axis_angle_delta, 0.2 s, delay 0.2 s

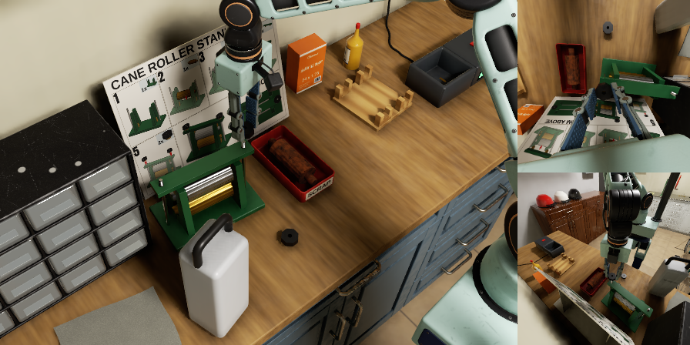R 591 74 1036, -1 -1 -100, -21 98 -1, 34. Base. Camera -9 615 1876, 45 -44 -77, -68 -73 1

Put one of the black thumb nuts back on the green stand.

position: 0.1 0.0 -1.3; rotation: 0.68 -0.73 0.02 0.5; gripper: 2.5
